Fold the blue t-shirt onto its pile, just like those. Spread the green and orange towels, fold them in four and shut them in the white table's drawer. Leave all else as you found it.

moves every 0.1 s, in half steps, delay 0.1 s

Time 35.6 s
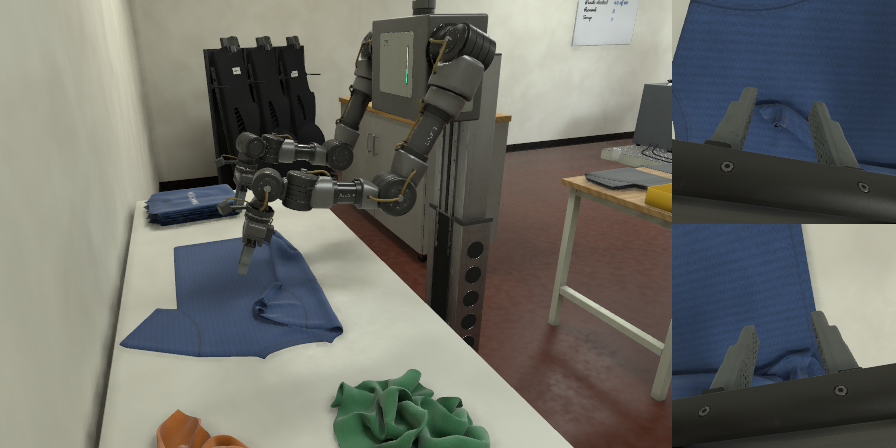C522 R411631620472595490467500594050e496595656 L438630508465593487482507598050e531592531

R499500498
hold
B501500500
B509500500
B523500501
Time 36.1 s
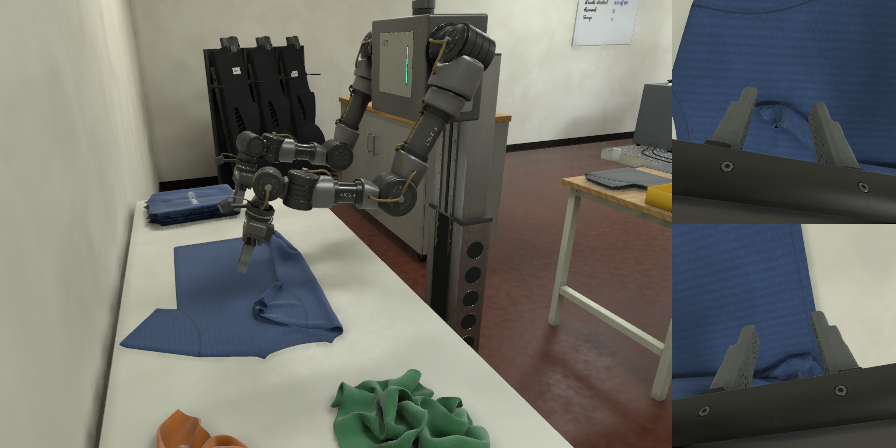C522 R411630620471595490466500594050e495595657 L438630508465593487483507598050e532592531

B538500502
B548500502
R489508497 B552500502
B550500502
B541500502
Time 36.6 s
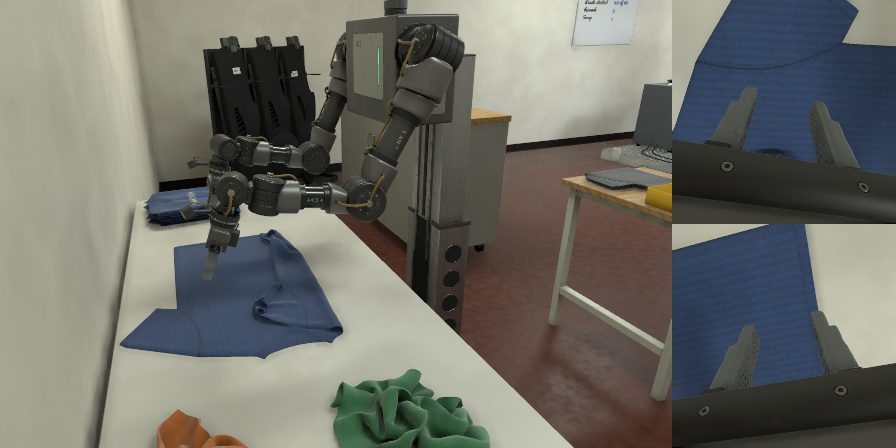C522 R388631611471595489466500594050e476595649 L416631499465593487482507598050e513592524

B526500501
hold
hold
B500500500
R503504501 L503502501
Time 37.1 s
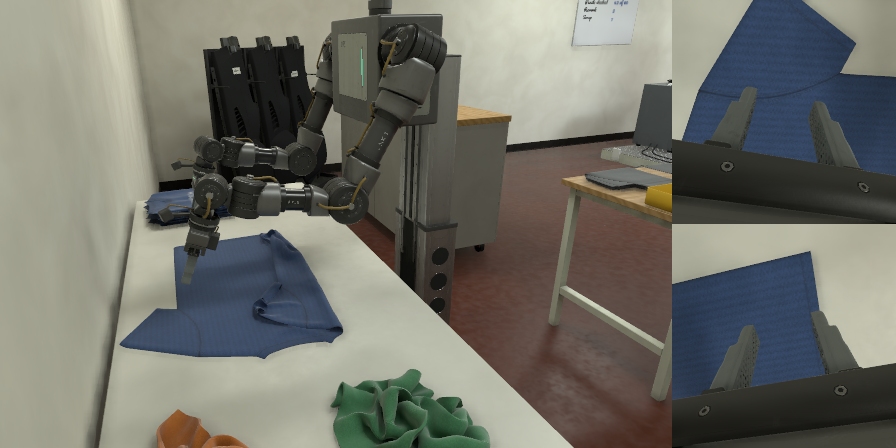C522 R380630608471595489466500594050e464595645 L408630496465593487482507598050e502592520

R495522498e500518500 L495522498e500518500
R495540498e500536500 L495540498e500536500
R500548500e500546500 L500548500e500546500
R503548501e499544503 L503548501e502544499
R503544501e501542502 L503546501e502542499
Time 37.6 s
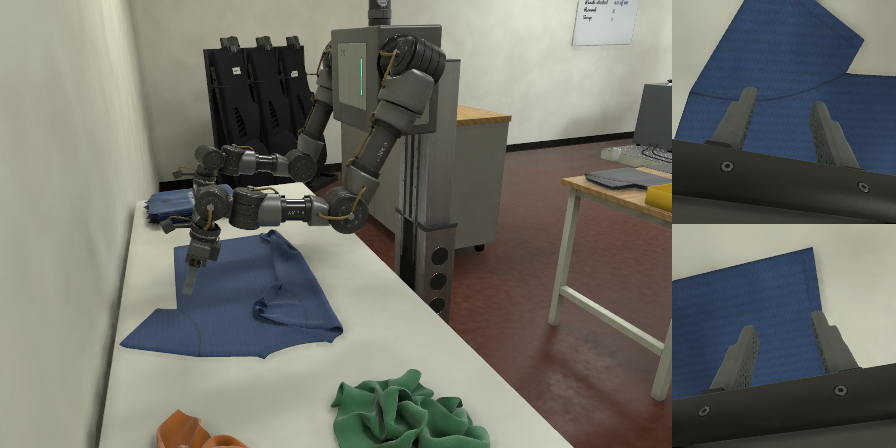C522 R380639607471595489466500594050e464601645 L408638496465593487482507598050e502598520

R500538500e501542497 L500538500e500540500
R500524500e499536494 L499522498e498536501
Re498518496
hold
L501498502
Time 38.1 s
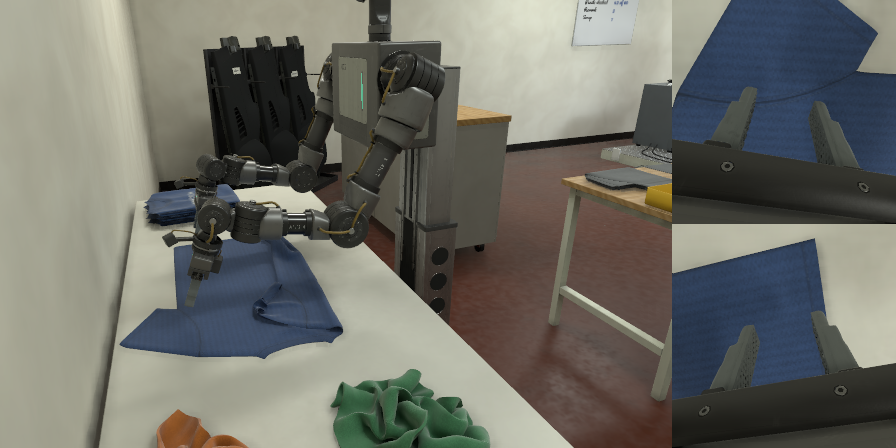C522 R380645607471595489466500594050e464611645 L408645495465593487482507598050e502607520

hold
L500502500
R496502500499508498500 L495504498500502500500
R492504502497524495500 L485504497498504501500
R488506504496534493500 L478504496496506502500
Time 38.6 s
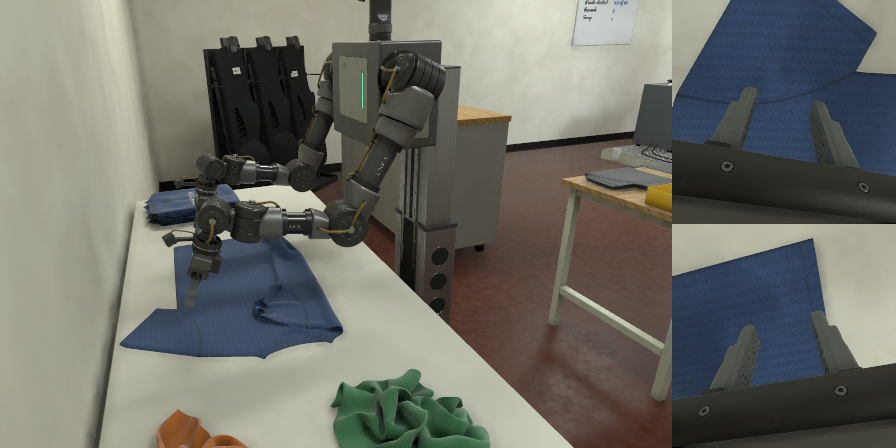C522 R380645608471595490470501595050e464610645 L407645495465593487482507598050e501607520

R486506503496538493500 L476506497495508503500
R486506503496540493495 L475508495495508503500
R486506503496540493500 L476506492495508503500
R486506503496538493500 L477506494495508503497
R487506505495538491500 L477504494496508502507
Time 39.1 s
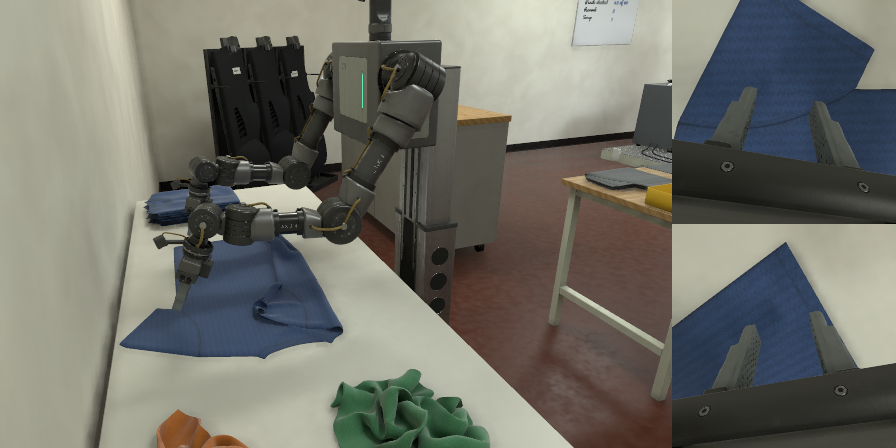C522 R376647608476597496505505600045e458608645 L401647494462591486489511599050e498604517

R487504505495538491500 L477504494496508502500
R486506503498538492500 L477504494495508503500
R486506503498538492495 L477504494495508503500
R488506504496538493500 L477506494496508502500
R488504504496538493500 L477506494496508502500
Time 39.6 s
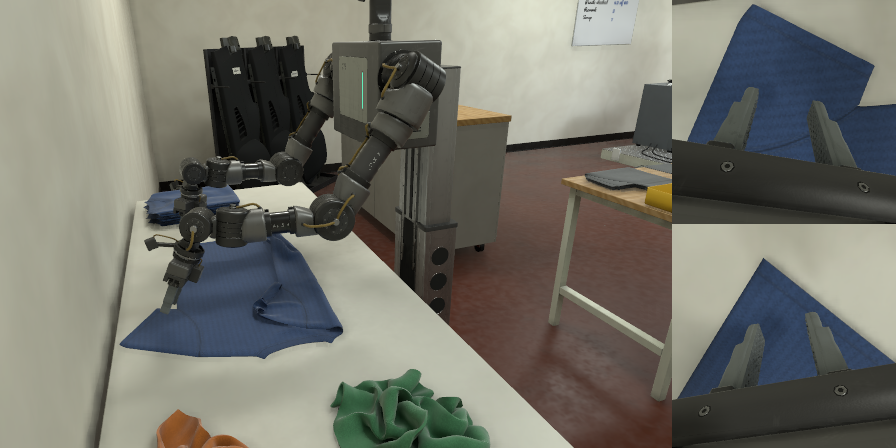C522 R372649609483599501539506592040e452603643 L394648492460590485496515599047e493601515

R488506504496538493500 L477504494495508503500
R486506503496538493500 L477504494495508503493
R487506502496538493500 L477506494495508503500
R486504503496538493492 L478508496496508502500
R487506502496540493500 L477506494496508502500
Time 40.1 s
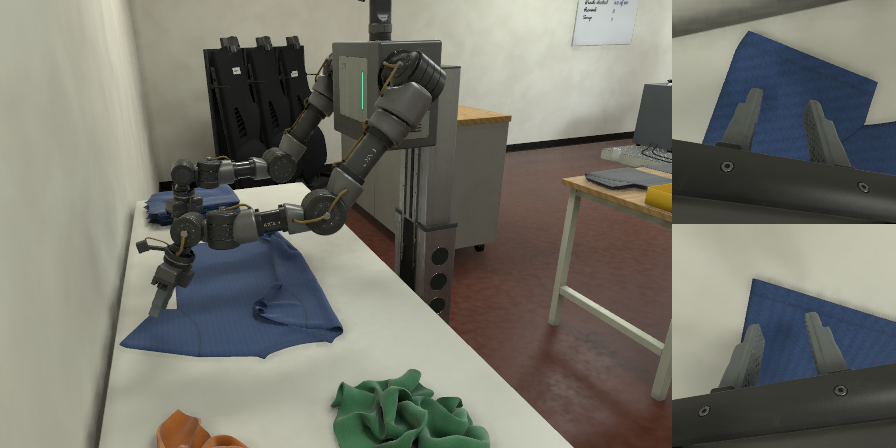C522 R369651610490600502569505572040e446599639 L388650491457589484503519598040e489596513

R489506501496538493500 L477504494495508503500
R489506501496538493500 L477502494495508503500
R487504502496538493500 L477504494496508502500
R487504502496538493500 L475504495496508502500
R489508501497530495500 L478510496496506502500
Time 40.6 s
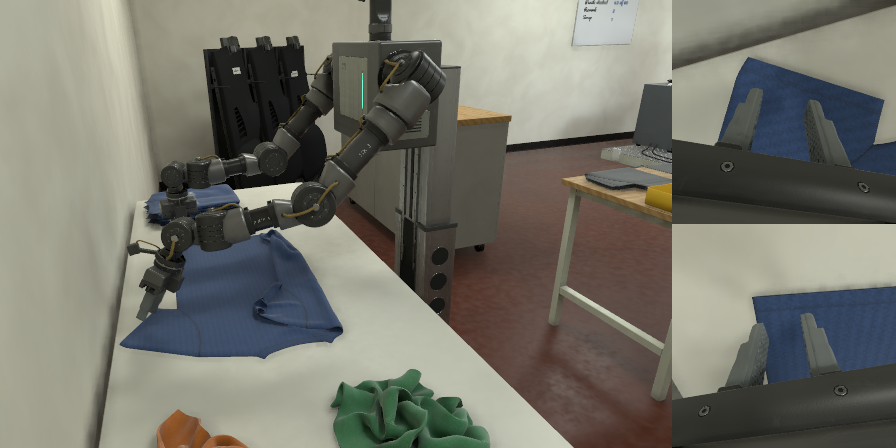C522 R366652610498600501590502543032e440593635 L382651489454587484510523597040e483591511

R494516501498516496500 L485516497
R496520502 L490520498
R496522502 L492522497
R496524502 L489522497
R498526501 L489524497
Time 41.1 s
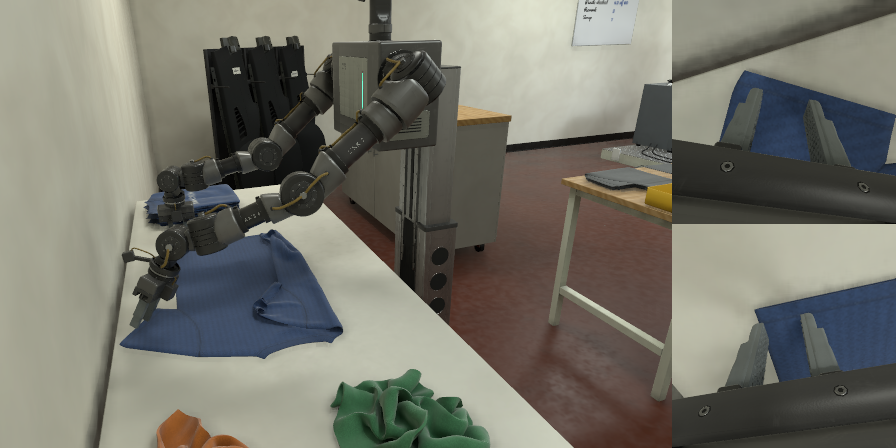C522 R364657611500600500594500533032e437588632 L378656488453587484512524596040e476584512

R498522501 L491518496
R498514501 L496512497e467460515
R500510500 L503506501e486484512
R502510499 L507508505e495494507
R499506498
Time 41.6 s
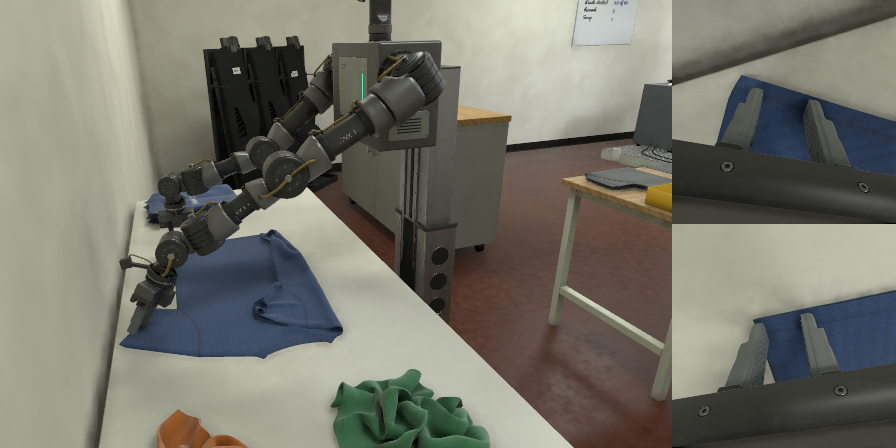C522 R364662611500600500594500534032e435586632 L376659487453587484512524596040e467573514

hold
R500504500
hold
hold
L502508499506500504500e521532494
L502508499515502508500e531542486
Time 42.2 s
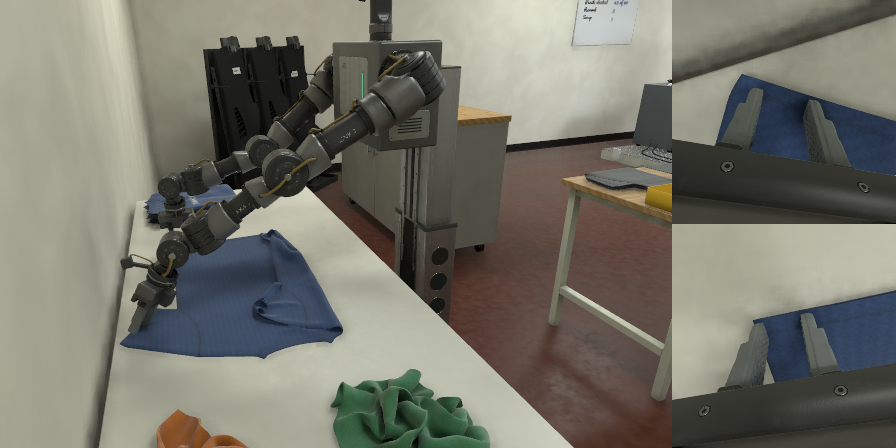C522 R364662611500600500594500534032e435586631 L376659488452587484511524596040e467572514

R500504500 L504508498519502511500e527532482
L501508497519502511500e517510480
L501506497519500511500e511500477
L503506496517500511500
L503504496517500511500
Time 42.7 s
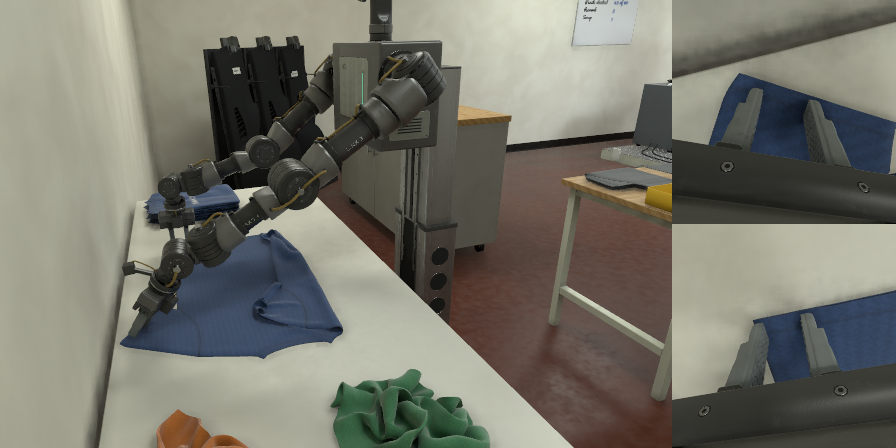C522 R364662611500600500594500534032e435586631 L376660487444583499511509599040e472578510

R500506500 L502502499516502510500
L500502500512502505500
Re500498500 Le496494500
hold
hold
